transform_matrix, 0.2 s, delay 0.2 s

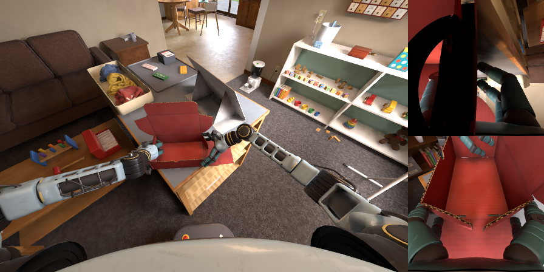R 469 -16 850, 1 82 -57, 100 0 0, 112, tips 18 -81 121, 19 83 120, -19 72 126, -19 -71 127. L 503 218 857, 78 -1 -63, 2 100 0, 7, tips 19 9 131, 19 -14 130, -19 -13 131, -19 9 131. Base. Head -3 53. Camera 125 -5 1416, 61 -3 -79, -5 -100 0
right matrix: 0.000 1.000 0.006 0.469 0.572 -0.005 0.820 -0.016 0.820 0.003 -0.572 0.850; gripper: 0.112; thumb: 0.018 -0.081 0.121; index: 0.019 0.083 0.120; middle: -0.019 0.072 0.126; ring: -0.019 -0.071 0.127
left matrix: -0.628 0.016 0.778 0.503 0.008 1.000 -0.014 0.218 -0.778 -0.003 -0.628 0.857; gripper: 0.007; thumb: 0.019 0.009 0.131; index: 0.019 -0.014 0.130; middle: -0.019 -0.013 0.131; ring: -0.019 0.009 0.131
base: 0.000 0.000 0.000
head: -0.051 0.919

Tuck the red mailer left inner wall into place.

right matrix: -0.002 1.000 0.004 0.470 0.573 -0.002 0.820 -0.014 0.820 0.004 -0.573 0.847; thumb: 0.018 -0.078 0.123; index: 0.019 0.078 0.123; middle: -0.019 0.075 0.125; ring: -0.019 -0.072 0.127
left matrix: -0.623 0.004 0.782 0.504 0.006 1.000 0.000 0.218 -0.782 0.005 -0.623 0.857; gripper: 0.005; thumb: 0.019 0.008 0.130; index: 0.020 -0.013 0.130; middle: -0.019 -0.011 0.130; ring: -0.019 0.006 0.130
